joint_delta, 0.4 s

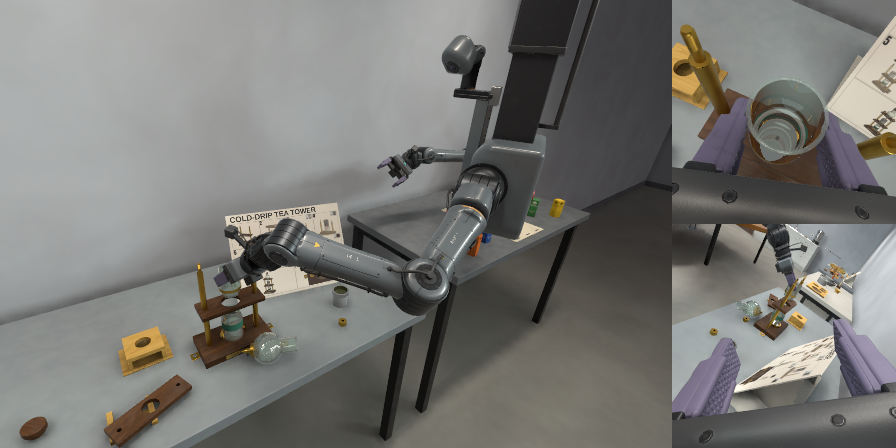R joints 53 70 -59 131 -16 25 -146, 398 -59 374, 8 99 -9, 76 0 65, 81. L joints 3 68 20 81 -62 -4 -119, 548 633 236, 75 -11 -65, -14 -99 0, 57. Torso joints 322. Base. Camera -48 1167 757, 43 -80 -42, -87 -50 5

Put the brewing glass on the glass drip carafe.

R501500500500499501500500 L511488470485526503479490 B500500500
